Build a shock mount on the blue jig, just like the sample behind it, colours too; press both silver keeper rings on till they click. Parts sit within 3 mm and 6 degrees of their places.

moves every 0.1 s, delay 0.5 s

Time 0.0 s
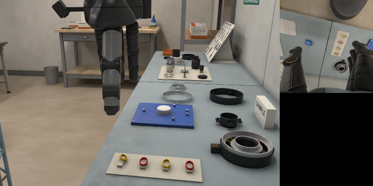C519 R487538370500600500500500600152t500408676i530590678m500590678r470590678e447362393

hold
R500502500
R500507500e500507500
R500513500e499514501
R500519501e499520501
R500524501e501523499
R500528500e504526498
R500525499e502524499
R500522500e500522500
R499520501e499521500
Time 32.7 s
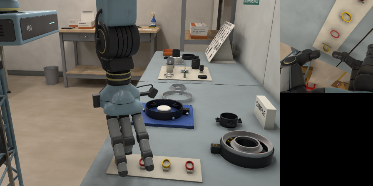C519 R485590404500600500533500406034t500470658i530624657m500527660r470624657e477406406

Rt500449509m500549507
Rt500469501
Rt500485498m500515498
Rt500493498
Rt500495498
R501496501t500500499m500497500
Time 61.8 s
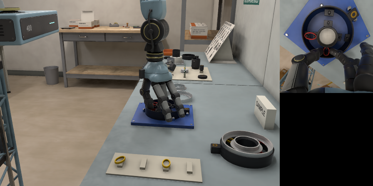C519 R511592477500600500560500420018t500478676i530609668m500519678r470610668e491409478

Rt500498500m500502500r500501500
hold
Ri500506496r500506497
Ri500510493r500510493
Ri500511492r500510492
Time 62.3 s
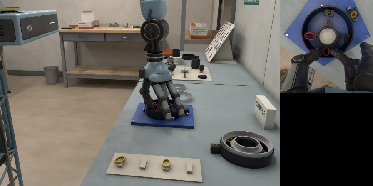C519 R511592477500600500560500420020t500477676i530609668m500521678r470609668e491409478

Ri500509493r500508493
Rr500506495
Ri500503497
Ri500502498
hold
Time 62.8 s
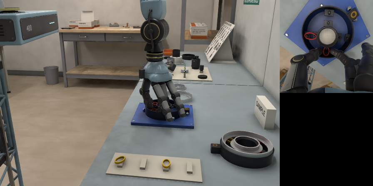C519 R511592477500600500560500420024t500475676i530617664m500523679r470617663e491409478

R500492500
R500481500
R500475489500498500500t500498500m500502500
R502475472500496500500
R503483458500492500500
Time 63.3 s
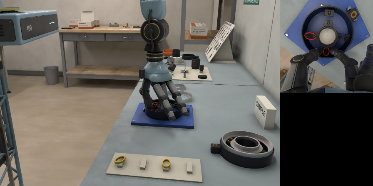C519 R511592477500600500560500420024t500475676i530624657m500523679r470624657e491409478

R502492450500487500500
R502499449500484500500
R503502451500483501500
R502503453500483501500
R501502456500483500500
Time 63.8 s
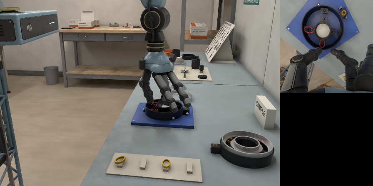C519 R512581464500600500567500426027t500474676i530624657m500524679r470624657e485400471

R501501456500483499500
R502501455500483500500
R503502453500483500500
R503503451499483500500
R503505450499486500500
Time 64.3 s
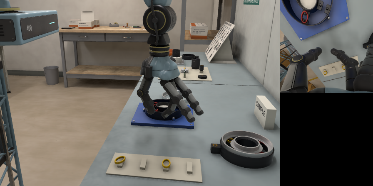C519 R512582441500600500586500449028t500473676i530624657m500524679r470624657e486400447

R502507450500489500500
R502512455500493500500
R502517462500497499500
R502518477
R502515490
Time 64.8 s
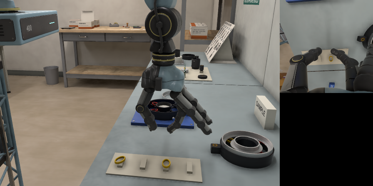C519 R513583415500600500598500478028t500473676i530624657m500524679r470624657e484403426

R500509498
R500504499
hold
R500500500
hold
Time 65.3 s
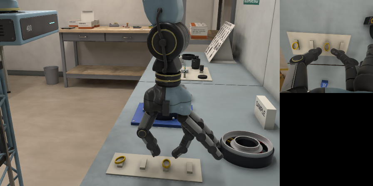C519 R514592399500600500599500485028t500473676i530624657m500524679r470624657e484411411

hold
R500504500
R501508500
R501511500
R500510500
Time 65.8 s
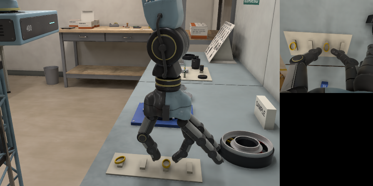C519 R514593399500600500599500484028t500473676i530624657m500524679r470624657e485412411

R499508500
R500505500
hold
Rt500502500m500497500
Rt500505500m500494500
